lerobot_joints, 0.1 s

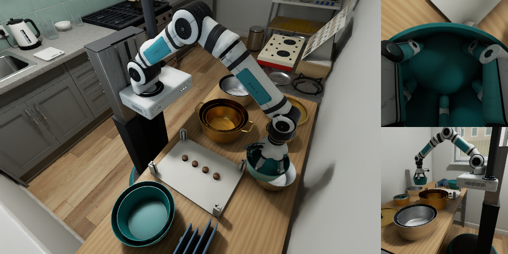R joints -3 43 85 0 53 -78, 672 30 155, 0 0 -100, 16 99 0, 102, tips 0 -62 149, 54 -17 151, 34 47 151, -34 46 151, -57 -17 151. Torso joints 763. Base. Camera 706 -472 835, -43 52 -74, 79 61 -3
{"j1.pos": -2.8, "j2.pos": 42.6, "j3.pos": 85.0, "j4.pos": -0.1, "j5.pos": 52.6, "j6.pos": -77.9, "grip.pos": 65, "thumb_x.pos": 0.0, "thumb_y.pos": -61.9, "thumb_z.pos": 148.8, "index_x.pos": 54.3, "index_y.pos": -17.5, "index_z.pos": 151.1, "middle_x.pos": 33.9, "middle_y.pos": 47.0, "middle_z.pos": 151.0, "ring_x.pos": -34.2, "ring_y.pos": 45.9, "ring_z.pos": 150.6, "little_x.pos": -57.0, "little_y.pos": -16.8, "little_z.pos": 151.4, "t1.pos": 762.9, "forward.pos": 0.0, "left.pos": 0.0, "turn_left.pos": 0.0}

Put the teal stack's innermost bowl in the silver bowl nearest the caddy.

{"j1.pos": -6.2, "j2.pos": 48.2, "j3.pos": 76.8, "j4.pos": 0.2, "j5.pos": 54.9, "j6.pos": -74.6, "grip.pos": 100, "thumb_x.pos": 0.0, "thumb_y.pos": -90.1, "thumb_z.pos": 142.7, "index_x.pos": 98.3, "index_y.pos": -33.3, "index_z.pos": 136.9, "middle_x.pos": 60.1, "middle_y.pos": 82.5, "middle_z.pos": 137.9, "ring_x.pos": -61.3, "ring_y.pos": 84.8, "ring_z.pos": 135.5, "little_x.pos": -95.2, "little_y.pos": -34.3, "little_z.pos": 139.1, "t1.pos": 762.9, "forward.pos": -0.1, "left.pos": 0.0, "turn_left.pos": 0.0}
